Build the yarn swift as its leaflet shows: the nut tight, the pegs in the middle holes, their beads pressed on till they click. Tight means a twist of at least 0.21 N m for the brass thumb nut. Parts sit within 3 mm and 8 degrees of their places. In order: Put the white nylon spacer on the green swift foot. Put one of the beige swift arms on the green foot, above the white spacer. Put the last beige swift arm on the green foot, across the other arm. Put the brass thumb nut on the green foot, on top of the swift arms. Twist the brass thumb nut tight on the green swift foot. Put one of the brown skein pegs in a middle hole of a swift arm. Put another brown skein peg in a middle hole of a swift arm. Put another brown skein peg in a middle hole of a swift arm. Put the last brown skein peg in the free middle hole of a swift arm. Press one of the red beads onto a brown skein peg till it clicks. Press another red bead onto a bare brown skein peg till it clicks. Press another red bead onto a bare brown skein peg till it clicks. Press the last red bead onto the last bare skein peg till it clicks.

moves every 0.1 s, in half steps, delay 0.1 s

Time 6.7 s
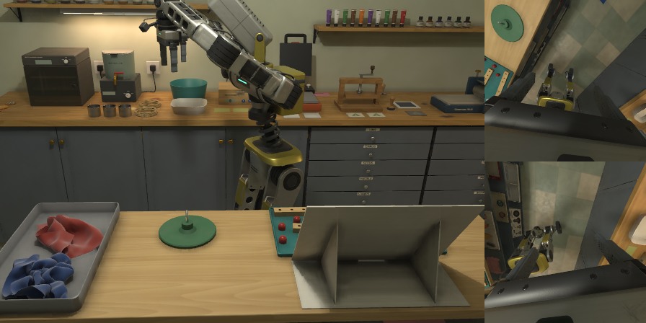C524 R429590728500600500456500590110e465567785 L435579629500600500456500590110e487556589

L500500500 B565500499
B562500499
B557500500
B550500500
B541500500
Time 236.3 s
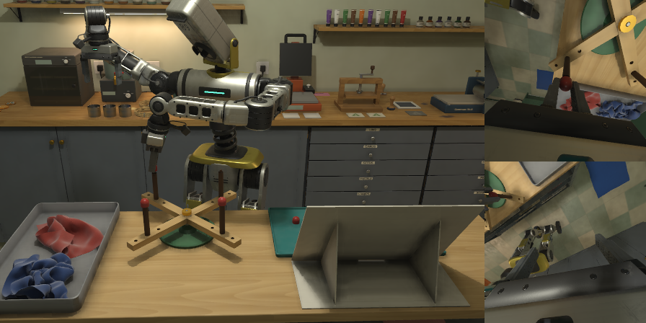C524 R383590619500600500403500525110e363567680 L432646566480598499505500400023e514596560

L500502500
hold
hold
L500504500
L500508500
L500510500
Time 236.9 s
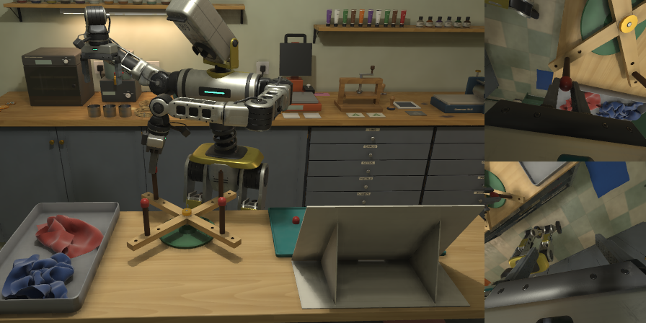C524 R383590619500600500403500525110e363567680 L432647566480598499505500400023e514597560

L500510500
L500510500
L500510500
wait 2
L499500499
hold
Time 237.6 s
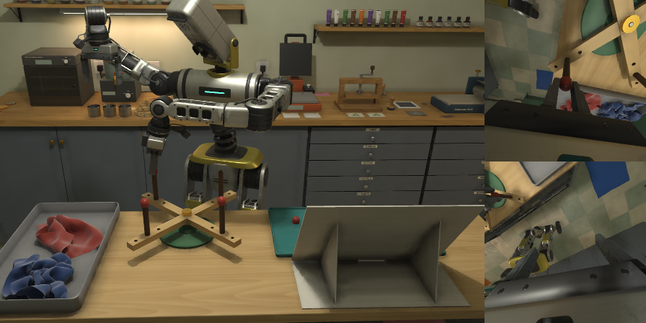C524 R383590619500600500403500525110e363567680 L432648566480598499505500400023e514598559

hold
hold
hold
L500502500500500500515
L500502500500500500513
hold
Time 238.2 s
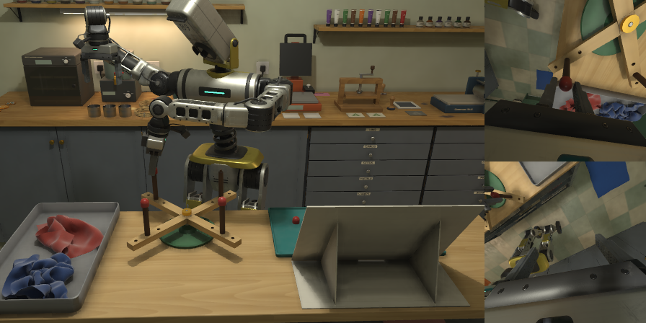C524 R383590619500600500403500525110e363567680 L432648566481598499505500400037e514598560

hold
L500494500
L501476501
L507460499
L527460491
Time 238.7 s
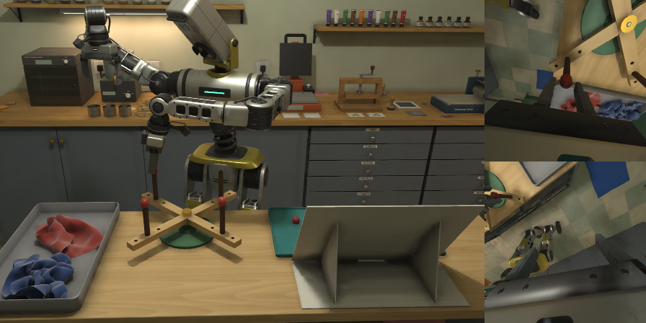C524 R383590618500600500403500525110e363567680 L432645566480598499505500400036e514597560

L550472480
L574492471
L593508467500500500505
L601512467
L601510470500500500497
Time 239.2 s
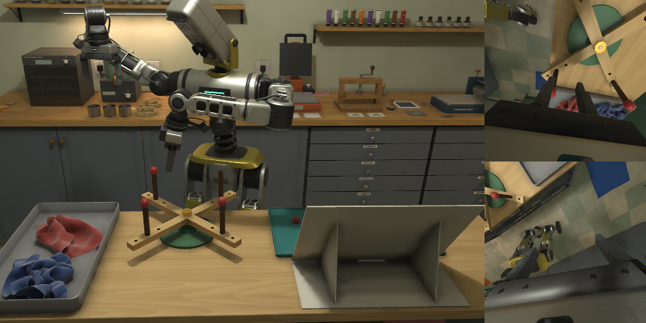C524 R383590618500600500403500525110e363568680 L449641560480598499505500400041e529595557

L601508473
L602508477
L604508481
L604510484
L604512487
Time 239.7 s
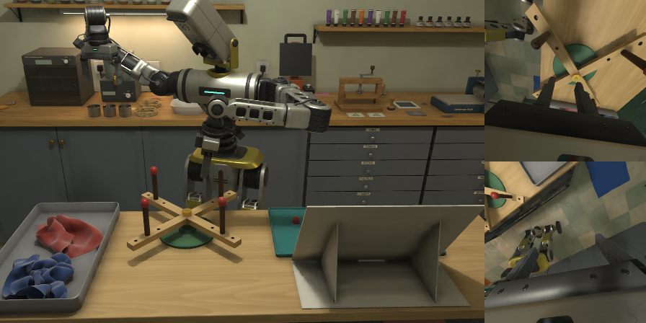C524 R383590619500600500403500525110e363568680 L477643553479598498505499400038e557598560

L605512491
L603514496
L603518498
L602524500
L600530504
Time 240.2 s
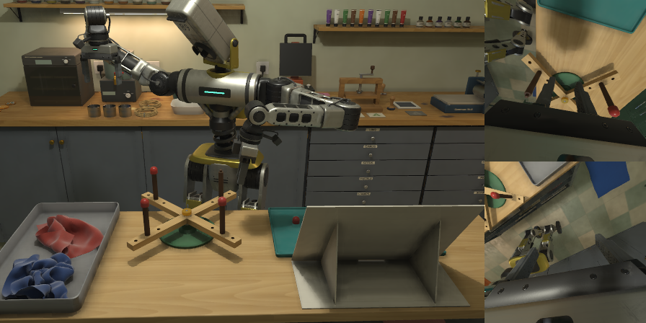C524 R383590619500600500403500525110e363568680 L504647552480598499505499400038e582601573

L599536508
L596542511
L592550512
L585556513
L576558513
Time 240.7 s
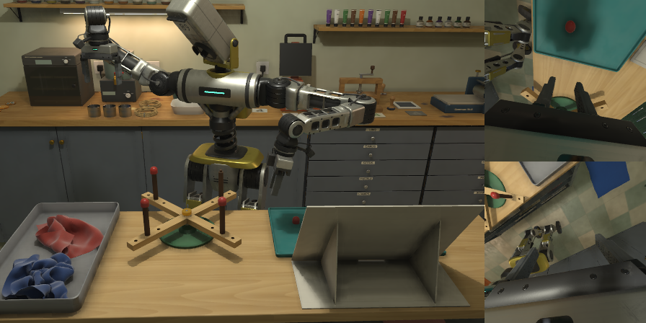C524 R383590619500600500403500525110e363567680 L530659554480598499505500400038e600602593

L568558513
L556552513
L544542511
L531528506
L520518503
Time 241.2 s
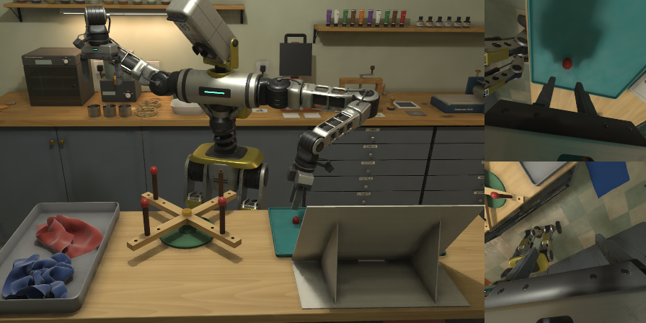C524 R383590619500600500403500525110e363567680 L545672557480598499505500400038e606601607

hold
L501502501
hold
L500500500
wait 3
L499518499
L499536499
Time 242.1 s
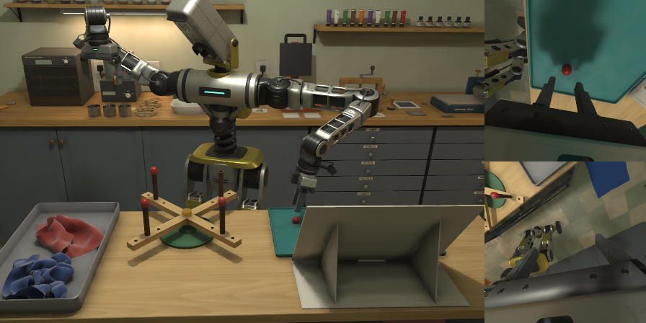C524 R383590619500600500403500525110e363567680 L547674558480598499505500400038e606600608

L499546499
L499544499
L500538500
L501528501
L500516500
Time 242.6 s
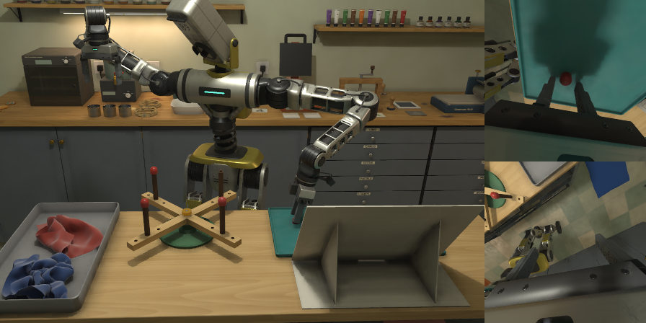C524 R383590619500600500403500525110e363567680 L546684557480598499505500400038e605603605

hold
hold
L500500500500500500462
hold
hold
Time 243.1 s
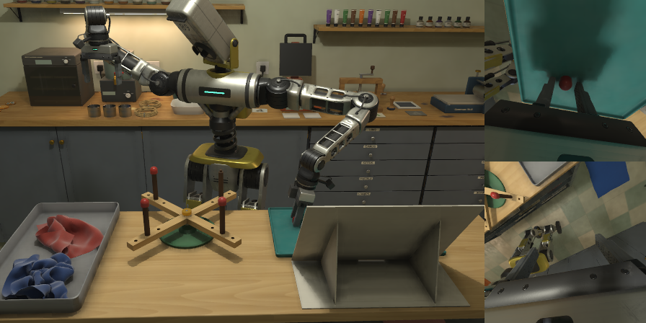C524 R383590619500600500403500525110e363567680 L546686557480598499505500400025e605603604

hold
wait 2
L500472500
L497444500
L489420500
L480408499
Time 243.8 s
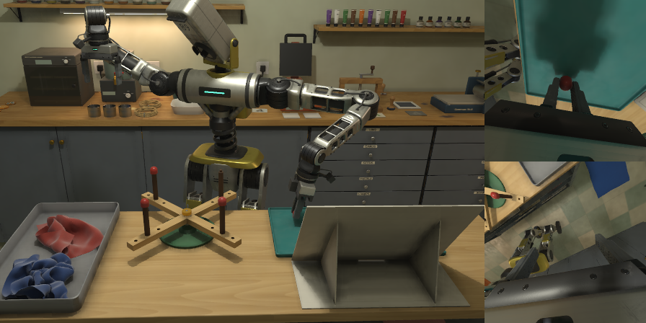C524 R383590619500600500403500525110e363567680 L546678557480598499505500400023e605602606

L472402499
L467400501
L459402500
L453406500
Re500500500 L442414500e476490446
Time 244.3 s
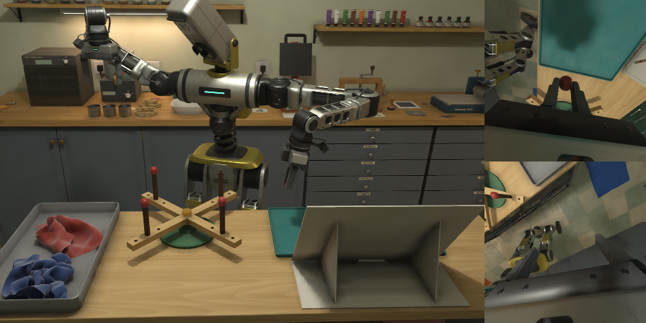C524 R383590619500600500403500525110e363567680 L536650557480598499505499400023e604600602

L432424501
L416442505
L405466513
L399490521
L400508529
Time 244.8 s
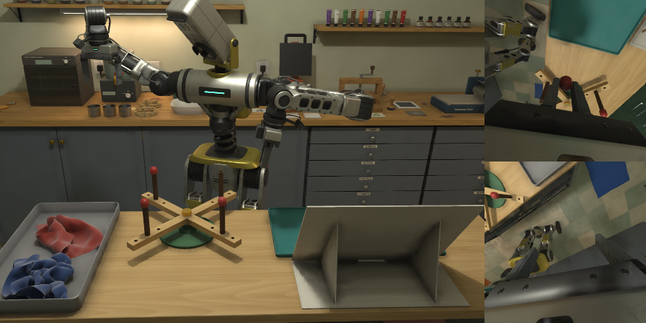C524 R383590618500600500403500525110e363567680 L516637559481598499505500400023e595597587

L407520536
L416524536e436498445
L430520534
L444512528
L461508520
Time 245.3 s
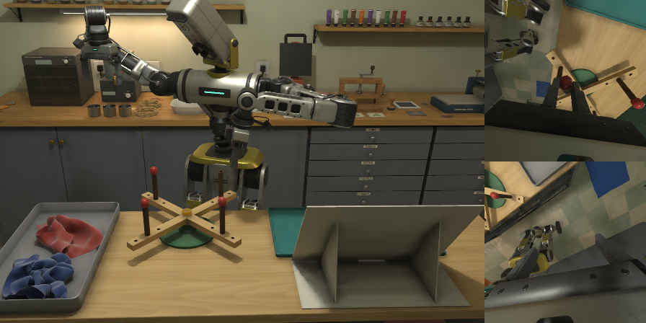C524 R383590618500600500403500525110e363567680 L494641568480598499505500400023e578597570

L476504512
L489502505
L496500501
hold
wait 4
L487504498
